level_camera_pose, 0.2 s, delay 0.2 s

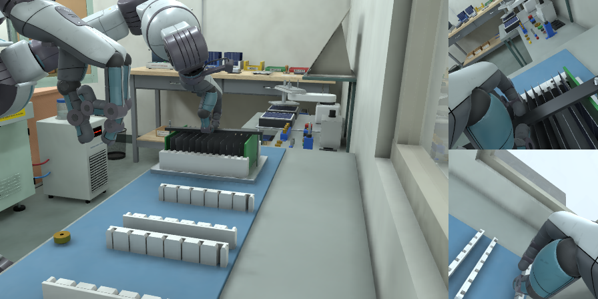R -171 127 535, 0 100 0, 97 0 -26, 2, tips 21 42 154, 24 74 155, 9 54 93. L -31 247 1049, 4 100 3, -20 4 -98, 7, tips 24 -37 133, 28 -74 136, 9 -56 79. Base. Camera 351, 0 27 96, 100 -2 0
R457532384500600500597500474002t500500500i500500500m500500500 L492562512504600503480504402007t500500500i500500500m500500500 B500500500

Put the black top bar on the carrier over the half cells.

L492563512504600503480504402016t500508501i499491500m500500504
